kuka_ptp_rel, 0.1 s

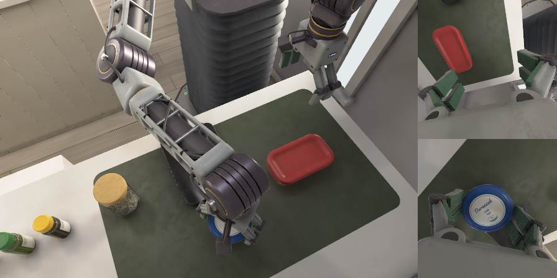R joints 64 32 -44 61 54 -104 70, 720 -350 111, 0 -1 -100, -82 -57 0, 96. L joints 98 15 -89 89 -82 93 -15, 527 -61 219, 0 0 -100, -100 0 0, 112. Torso joints 330. Camera 824 -425 712, -45 18 -88, 42 91 -4

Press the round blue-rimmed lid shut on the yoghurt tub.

R: PTP_REL {A1 0.01, A2 0.05, A3 -0.05, A4 0.05, A5 0.02, A6 -0.05, A7 -0.22}
R: GRIP(84.0)
